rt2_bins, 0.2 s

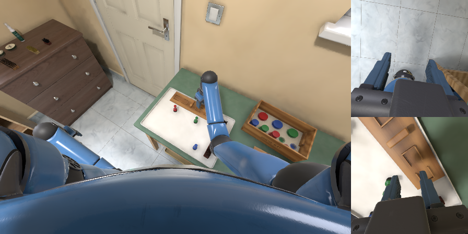R 556 -145 102, 0 0 -100, 58 -81 0, 37. L 299 559 116, 16 25 -95, 84 -54 0, 66. Base. Camera 94 2 817, 46 1 -89, 3 -100 0

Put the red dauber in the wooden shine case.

0 132 169 125 128 128 128 154 128 128 128 128 128 128 77 128 128 128
